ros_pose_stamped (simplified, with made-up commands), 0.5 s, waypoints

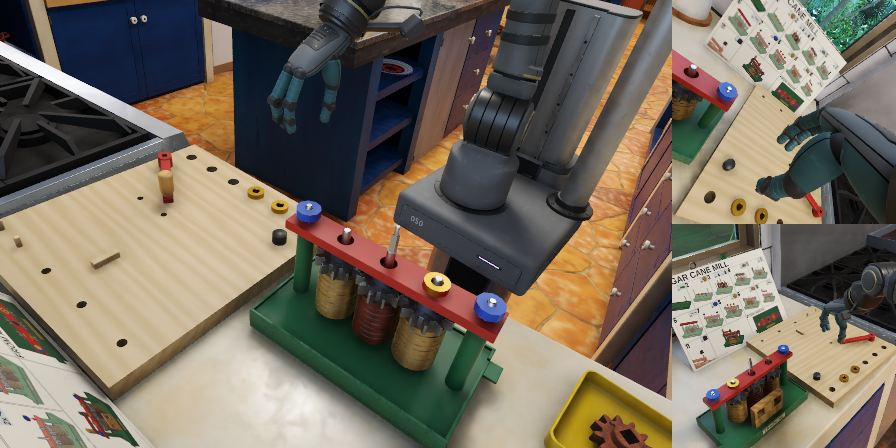R 440 -110 214, 1 0 -100, 99 -15 1, 45, tips 12 11 105, 18 68 106, 4 68 106. Base. Camera 846 267 471, -63 -48 -61, -67 74 11
pose: {position: {x: 0.4403, y: -0.1104, z: 0.2142}, orientation: {x: 0.759, y: 0.651, z: 0.004, w: 0.001}}
gripper: {position: 0.0448}
thumb: {thumb_x: 0.0125, thumb_y: 0.0105, thumb_z: 0.1048}
index: {index_x: 0.0180, index_y: 0.0677, index_z: 0.1058}
middle: {middle_x: 0.0038, middle_y: 0.0681, middle_z: 0.1056}
base: {forward: 0.0000, left: 0.0000, turn_left: 0.000}

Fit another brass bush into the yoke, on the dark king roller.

pose: {position: {x: 0.4261, y: -0.1674, z: 0.1263}, orientation: {x: 0.792, y: 0.611, z: 0.003, w: 0.001}}
gripper: {position: 0.0451}
thumb: {thumb_x: 0.0126, thumb_y: 0.0098, thumb_z: 0.1048}
index: {index_x: 0.0180, index_y: 0.0684, index_z: 0.1058}
middle: {middle_x: 0.0038, middle_y: 0.0680, middle_z: 0.1055}
base: {forward: -0.0002, left: -0.0001, turn_left: 0.000}
